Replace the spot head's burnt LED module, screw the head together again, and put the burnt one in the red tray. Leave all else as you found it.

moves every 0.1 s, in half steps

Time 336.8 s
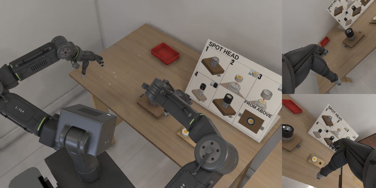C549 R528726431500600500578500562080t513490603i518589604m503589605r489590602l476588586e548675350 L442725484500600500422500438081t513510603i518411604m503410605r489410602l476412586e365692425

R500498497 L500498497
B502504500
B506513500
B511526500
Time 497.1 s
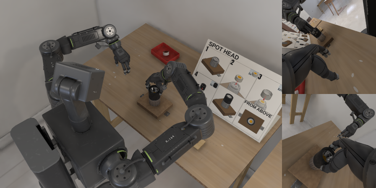C549 R509760483498600497422500563048t512508604i519569605m505568605r492536547l482535543e546707399 L467767528500600499435501576064t512499605i520423605m505422605r492466555l482467550e391722510

R502502496500550500500
R502502496500550500500
R500502497500550500500e492444488
R500502497500548500500
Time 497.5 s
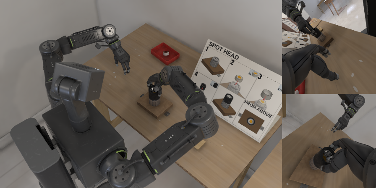C549 R509760483497600498440500580048t511508604i519569605m505568605r492536547l482535543e546700396 L467767528500600499435501576064t512499605i520423605m505422605r492466555l482467550e391722510

R502502496500548500500
R500502494500548500500
R500502494500550500500e467438502
R500502494500550500500e467448505
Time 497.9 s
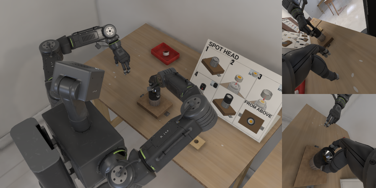C549 R509760482497600499465500594048t511508604i519569605m505568605r492536547l482535543e542688396 L467767528500600499435501576064t512499605i520423605m505422605r492466555l482467550e391722510

R500502494500550500500e471462507
R500502494500550500500e477474507
R500502494500550500500e488490508
R499502496501550499500t503523497e498506507
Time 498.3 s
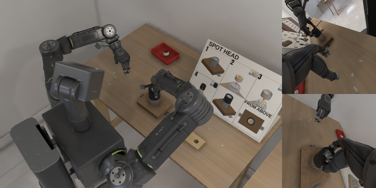C549 R509760482496600500496500600048t511508604i519570605m505568605r492536547l482535543e538683396 L467767528500600499435501576064t512499605i520423605m505422605r492466555l482467550e391722510

R499502496501550499500e508522509
R499502496500550500500
R499502496500550500500
R499502496500550500500
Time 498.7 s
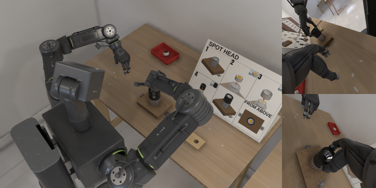C549 R510760482497600501524500597048t511508604i519570605m505568605r492536547l482535543e539685398 L468767528500600499435501576064t512499605i520423605m505422605r492466555l482467550e391722510

R499502496500550500500
R499502496500548500500
R499502496500548500500
R499502496501550499500
